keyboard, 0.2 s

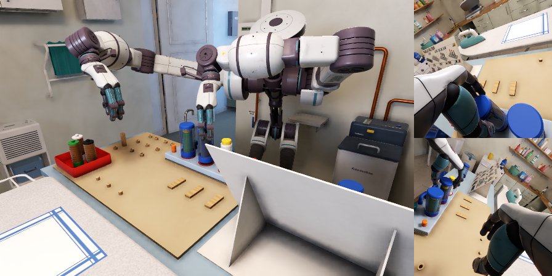R -329 248 844, 0 100 0, 63 0 -77, 55, tips 21 21 153, 30 96 155, 6 95 155. L -13 315 827, -1 100 1, -1 -1 100, 64, tips 21 -16 153, 30 -100 155, 6 -100 154. Base. Camera 479, -1 38 92, 100 2 0

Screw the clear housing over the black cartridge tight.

L> q19
